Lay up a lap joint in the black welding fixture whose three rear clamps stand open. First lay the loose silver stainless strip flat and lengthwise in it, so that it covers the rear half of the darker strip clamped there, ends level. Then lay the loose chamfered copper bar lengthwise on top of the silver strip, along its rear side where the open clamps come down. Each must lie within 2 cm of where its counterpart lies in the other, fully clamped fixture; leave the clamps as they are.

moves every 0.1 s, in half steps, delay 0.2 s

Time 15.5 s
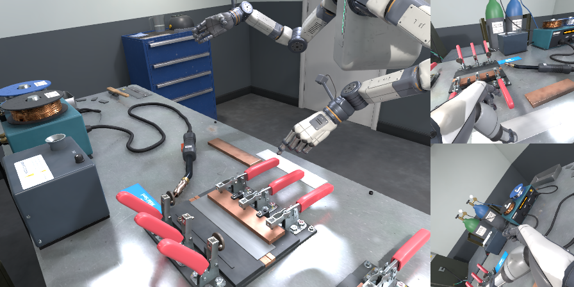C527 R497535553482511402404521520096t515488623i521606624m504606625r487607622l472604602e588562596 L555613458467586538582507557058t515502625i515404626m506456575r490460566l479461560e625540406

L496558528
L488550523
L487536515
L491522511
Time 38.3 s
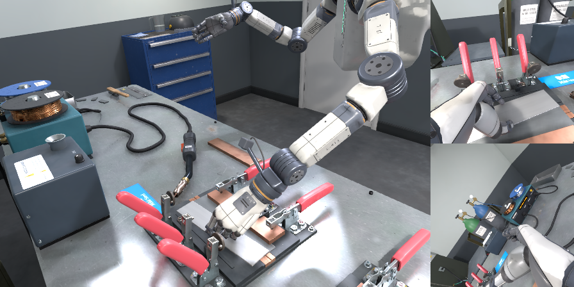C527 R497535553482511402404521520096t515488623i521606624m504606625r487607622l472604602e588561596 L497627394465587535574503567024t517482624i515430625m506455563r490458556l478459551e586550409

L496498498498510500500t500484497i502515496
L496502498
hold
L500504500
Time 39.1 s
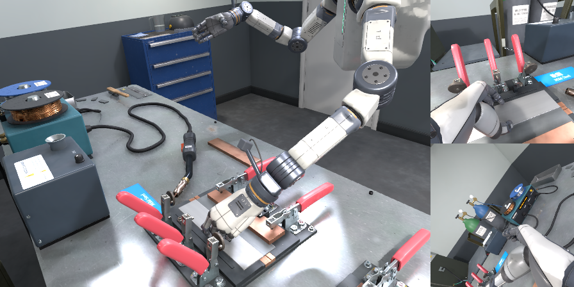C527 R497535553482511402404521520096t515488623i521606624m504606625r487607622l472604602e588561596 L495627394468587539580502560025t516482624i515430625m506455563r490457556l478459551e584555413

L500500502t500490498i501508498m500501503r500501502l500501501
L500496500t499501500i500496500m500501506r500502506l501501503
L502490500t499508500i500487500m500501510r500501506l501502507
L502472502498500502500t499510500i500486500m500501508r500501507l500501505
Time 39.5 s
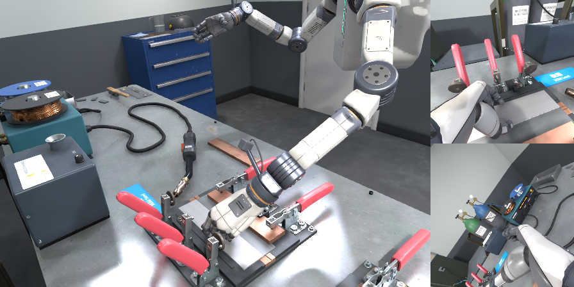C527 R497535553482511402404521520096t515488623i521606624m504606625r487607622l472604602e588561596 L495627394468587539580503560024t516481624i515430625m506455563r490457556l478459551e584555413

L504456504498500506500t500508500i500491500m500500505
L507436508497502510500t500503500r500501503l500500502e529438456
L507424516497502512500e518408450
L506438526499502512500e499404462
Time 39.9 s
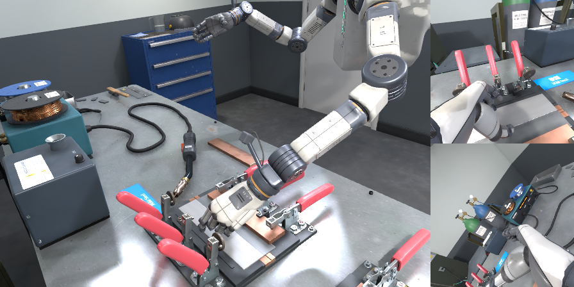C527 R497535553482511402404521520096t515488623i521606624m504606625r487607622l472604602e588561596 L496621394466586537580505560039t515490624i515416625m506457573r490459564l478461557e588550409

L508458529499502510500l501500501e488422477
L508468527499502508500e491442487
L510470527497500508500l500500501
L511474541495502514500
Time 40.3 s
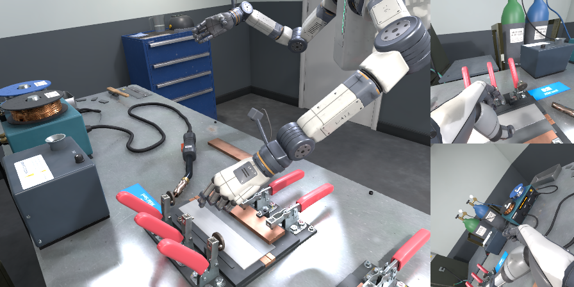C527 R497535553482511402404521520096t515488623i521606624m504606625r487607622l472604602e588561596 L497608398459584536580514559040t515491624i515416625m506457574r490460566l479461559e589531400

L513478567494502525500
L517488587490504531500
L517496595488504533500
L515500597491504535500
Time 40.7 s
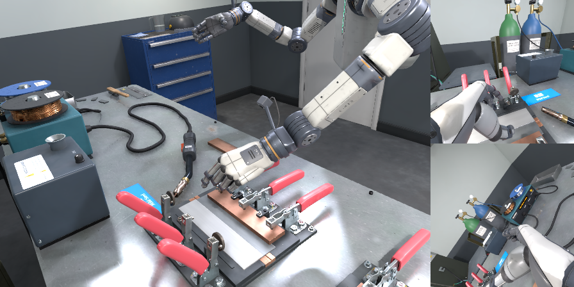C527 R497535553482511402404521520096t515488623i521606624m504606625r487607622l472604602e588562596 L499601408449579533578526557040t515491624i515416625m506457574r490460566l479461560e589524399

L515504597491504535500
L515506597494504525500
L513508599500500502500
L510510602507498481500
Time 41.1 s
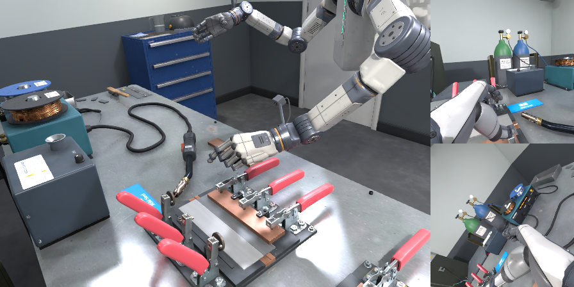C527 R497535553482511402404521520096t515488623i521606624m504606625r487607622l472604602e588562596 L501601429431567529570550552040t515491624i515416625m506457574r490460566l479461560e590534401

L510512604508498475500
L512518601508498473500
L512526601508500473500
L511530599508500473500
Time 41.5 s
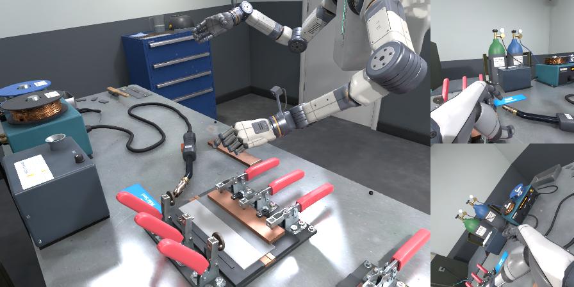C527 R497535553482511402404521520096t515488623i521606624m504606625r487607622l472604602e588562596 L504603451435570530572543554040t515491624i515416625m506457574r490460566l479461560e589545405

L511538595510498473500
L509546590508498473500
L509554588508498473500e471548564
L510556579508498475500
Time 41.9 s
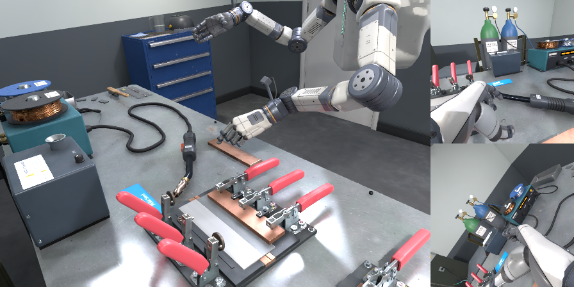C527 R497535553482511402404521520096t515488623i521606624m504606625r487607622l472604602e588562596 L507610473450580534578524558040t515491624i515416625m506457574r490460566l479461560e584558415

L507552566506498479500
L506544548505498484500e498532548
L505532534505500488500e513530539
L503520520503500492500e516522527
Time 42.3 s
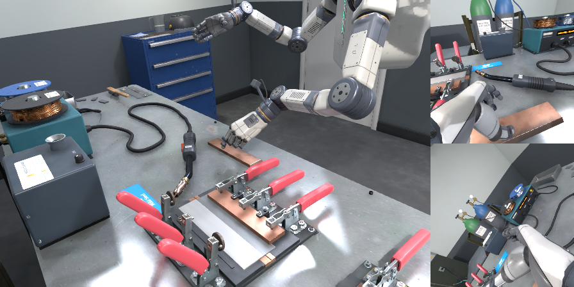C527 R497535553482511402404521520096t515488623i521606624m504606625r487607622l472604602e588561596 L509622491465585538580507560040t515491624i515416625m506457574r490460566l479461560e579567429

L501506508e509510511
L500500502
hold
hold
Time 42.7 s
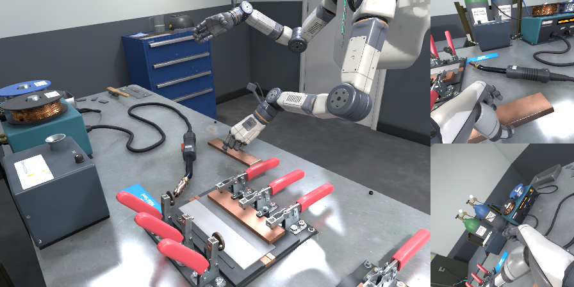C527 R497535553482511402404521520096t515488623i521606624m504606625r487607622l472604602e588561596 L510627496470587540580500560040t515491624i515416625m506457574r490460566l479461560e581572435

hold
hold
L498498500
hold
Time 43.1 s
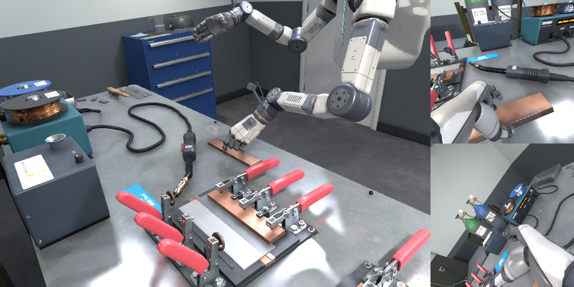C527 R497535553482511402404521520096t515488623i521606624m504606625r487607622l472604602e588561596 L510627496470587540580500560040t515491624i515416625m506457574r490460566l479461560e581572435

hold
hold
L498508504t500505500i500495500
L498516506
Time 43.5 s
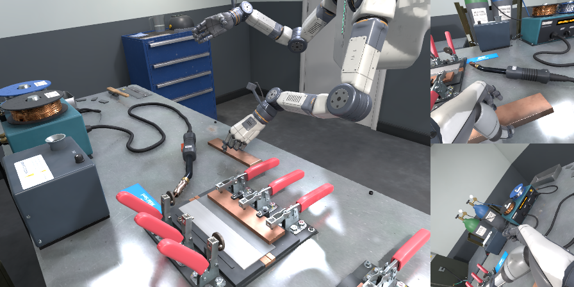C527 R497535553482511402404521520096t515488623i521606624m504606625r487607622l472604602e588561596 L510626496470587540580500560040t515491624i515416625m506457574r490460566l479461560e581572435

L498520506
L500522502
L500518500
L500510500
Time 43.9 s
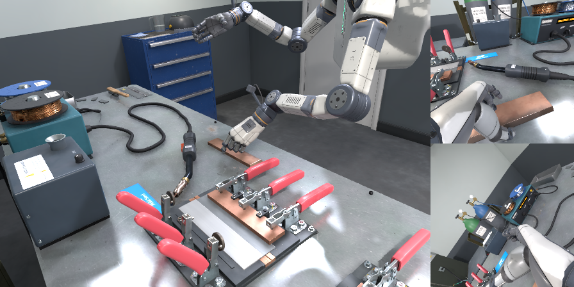C527 R497535553482511402404521520096t515488623i521606624m504606625r487607622l472604602e588561596 L510629497470587540580500560046t515495624i515411625m506457574r490460566l479461560e581573437

L500504500
hold
hold
L500500500t500495500i500506500
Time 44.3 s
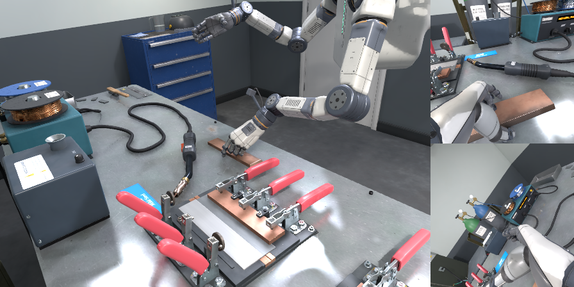C527 R497535553482511402404521520096t515488623i521606624m504606625r487607622l472604602e588561596 L510632497470587540580500560047t515495624i515411625m506457574r490460566l479461560e581573438

L500498500
Li500506500
Lt500496500i500505500
Li500505500
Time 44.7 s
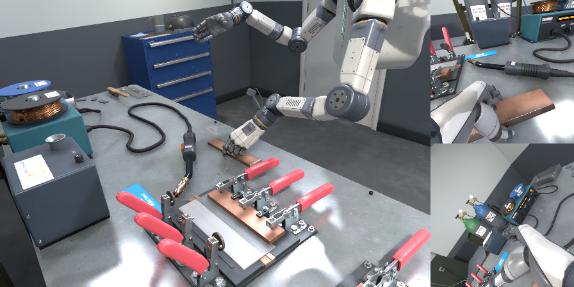C527 R497535553482511402404521520096t515488623i521606624m504606625r487607622l472604602e588561596 L510632497470587540580500560041t515492624i515415625m506457574r490460566l479461560e582573438

Lt500496500i500505500
Lt500497500i500505500
Lt500496500i500500501
Lt500498500i500503500
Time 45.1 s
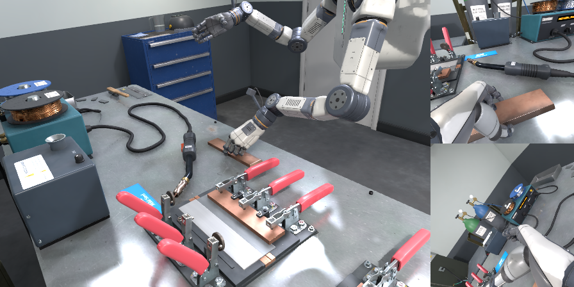C527 R497535553482511402404521520096t515488623i521606624m504606625r487607622l472604602e588561596 L510632497470587540580500560034t515488624i515421625m506457574r490460566l479461560e581573438

Lt501491499i501510498m500500498r500500498l500500498
Lt502485498i502517497m500500497r500500497l501500497
L502500502t501484498i502517497m500500497
L506500506t501483497i502519496m500500497r500500497l501499497
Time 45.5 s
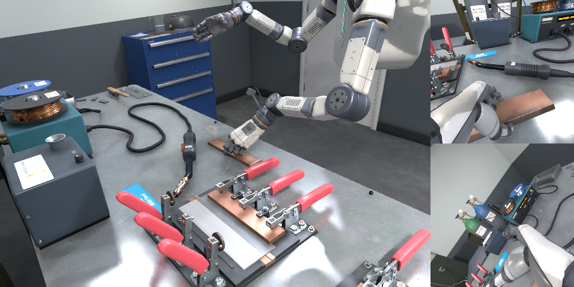C527 R497535553482511402404521520096t515488623i521606624m504606625r487607622l472604602e588561596 L510631497470587540580500560032t515486624i515422625m506457574r490460565l478461559e581573438

L513500509t500484497m500500497r500500497
L523500518m500500497l500500498
L534500526t499486498m500500497r500500497l500500498
L545502535
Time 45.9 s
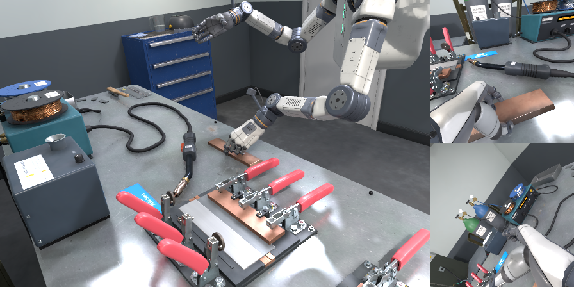C527 R497535553482511402404521520096t515488623i521606624m504606625r487607622l472604602e588561596 L510631497470587540580500560028t516483624i515423625m506456569r491460561l479460555e582573438

L553502542m500500497r500499497l500499498
L560502546
L562502548
L557502542t498486498m500499498r499499499l500499499
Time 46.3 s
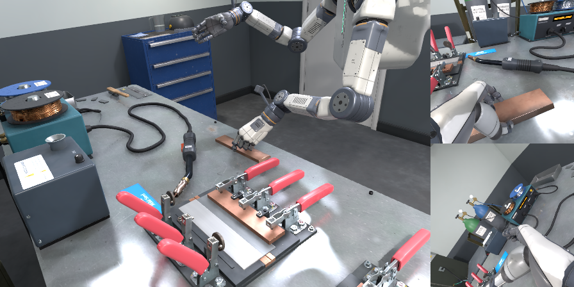C527 R497535553482511402404521520096t515488623i521606624m504606625r487607622l472604602e588561596 L519631504470587540580500560028t516482624i515423625m506456566r491460558l479460553e586576441

L549502536
L536502527
L528502522r500498499
hold
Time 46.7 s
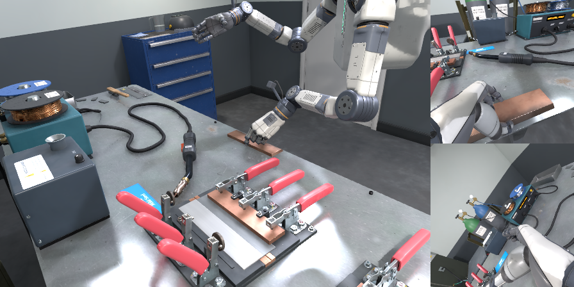C527 R497535553482511402404521520096t515488623i521606624m504606625r487607622l472604602e588561596 L530631512470587540580500560028t516482624i515423625m506456563r490458557l478458552e591579446

hold
L504502502
hold
L500500500500500500500t497487498
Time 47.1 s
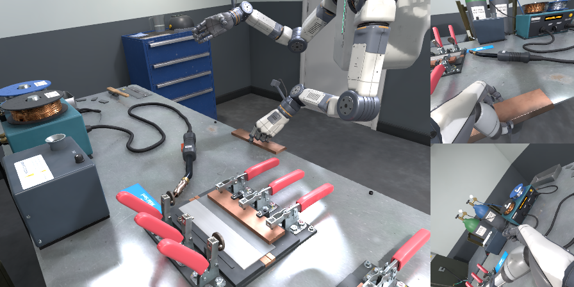C527 R497535553482511402404521520096t515488623i521606624m504606625r487607622l472604602e588561596 L533631515470587540580500560028t516482624i515423625m506455563r490457556l478458551e593580448

hold
Li503520496
hold
L500500500500500500500
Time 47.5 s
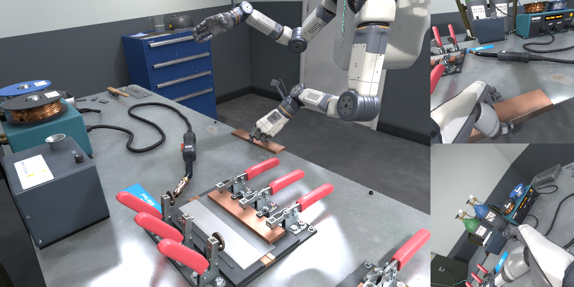C527 R497535553482511402404521520096t515488623i521606624m504606625r487607622l472604602e588561596 L533631515470586541580499560029t516483624i515423625m506455563r490457556l478458551e593580448

hold
hold
hold
Li502518496
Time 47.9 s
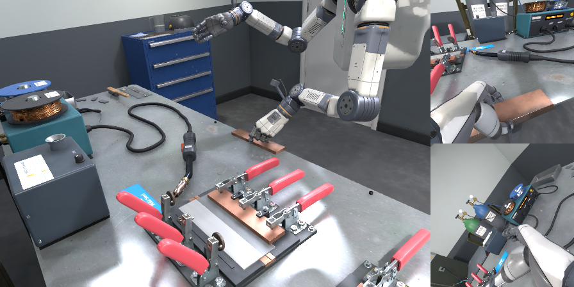C527 R497535553482511402404521520096t515488623i521606624m504606625r487607622l472604602e588561596 L533631515471586541580498561029t516483624i516424625m506455563r490457556l478458551e593580447

L502502502496500502500t499493499i501509499
L504504504494500506500t500501500i500499500
L506508504489500513500t500502500i500498500
L504512504483500519500t499505500i500497500
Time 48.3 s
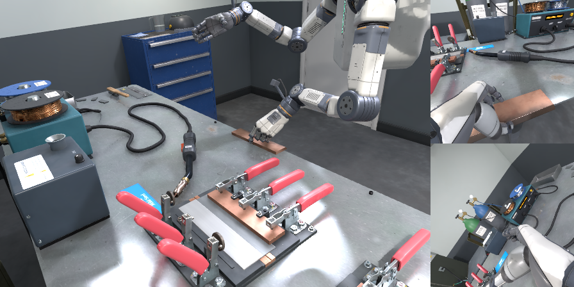C527 R497535553482511402404521520096t515488623i521606624m504606625r487607622l472604602e588561596 L533631515470587540579499561029t516483624i516424625m506455563r490457556l478458551e593580448

L502514502482500523500t498510500i500492500m500501503r500502502l500501501
L502514500482500523500t498509500i500492500m500501507r500501504l501503503
L502506500489500517500t498506500m500501507r500503504l501502505
Lt499501500i499499500m500500506r500501506
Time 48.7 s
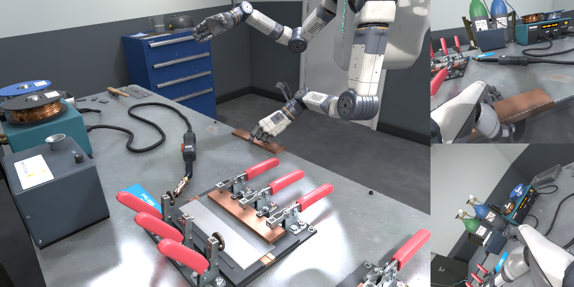C527 R497535553482511402404521520096t515488623i521606624m504606625r487607622l472604602e588561596 L534633515459586532579515560039t516491624i516417626m506456564r490457556l478459552e594581452

L500500500t500498500m500500504r500500504l500500502
Lm500500503r500500504l500500502
Lt500495500i500504500m500500502r500500503l500500503
Li500504500
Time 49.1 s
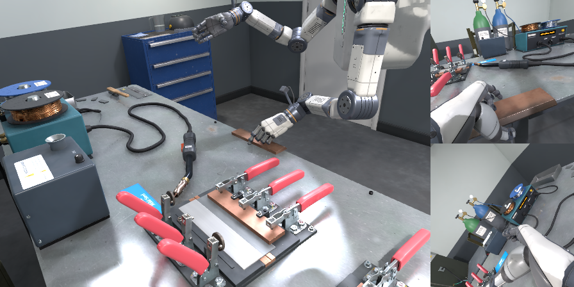C527 R497535553482511402404521520096t515488623i521606624m504606625r487607622l472604602e588561596 L534634515453584528577524559046t515495624i515412626m506457572r490459563l479461556e595581454

Lt500496500i500504500
Lt500496500i500504500
L500500500498500500500t500496500i500505500
Lt500501500i500505500
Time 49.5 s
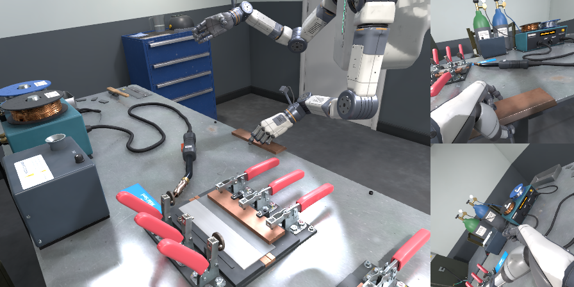C527 R497535553482511402404521520096t515488623i521606624m504606625r487607622l472604602e588561596 L534634515453584528577524559039t515490624i515416626m506457574r490459566l479461559e595581454

Li500505500
Lt501493499i501507499
Lt501478497i502520496m500500497r500500498l500500498
Lt503466493i504531491r500500497l501500497
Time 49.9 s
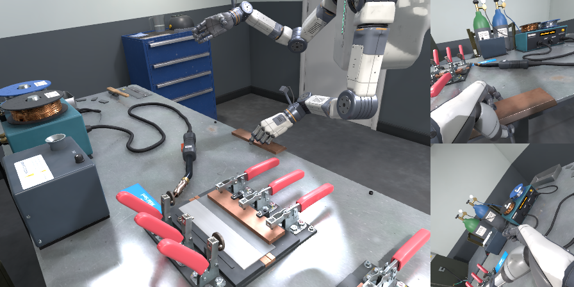C527 R497535553482511402404521520096t515488623i521606624m504606625r487607622l472604602e588561596 L534634515453584527577524559036t515490624i515421626m506457574r490459566l479461559e595581454

Lt503464492i504534490m500500497
Lt503464491i504536489m500500497r500500497l501499498
Lm500500497r500500497l501500498
Lm500500497l500500498
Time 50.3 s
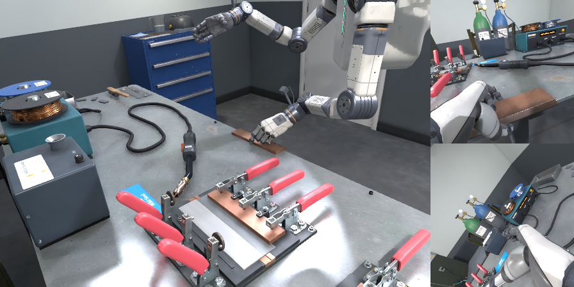C527 R497535553482511402404521520096t515488623i521606624m504606625r487607622l472604602e588561596 L534634515453584526577525558032t515486624i515422625m506457571r490460563l479461557e595581454

Lt505465491m500500497r500500497l500500498
hold
L500494496m500500497r500499497l500499498
L498486494
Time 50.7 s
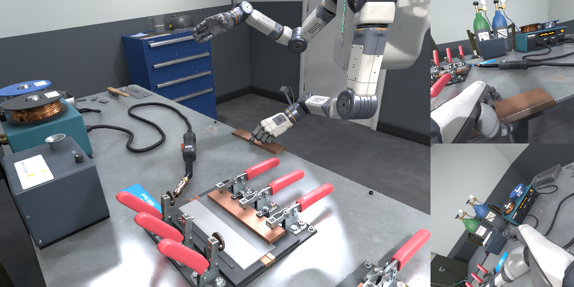C527 R497535553482511402404521520096t515488623i521606624m504606625r487607622l472604602e588561596 L534634516452584527577525558031t513485624i513422625m506457567r490460560l479460554e595581455

L491470493
L485450491m500499498r499499499l500499499
L483432487
L482418475e485490463
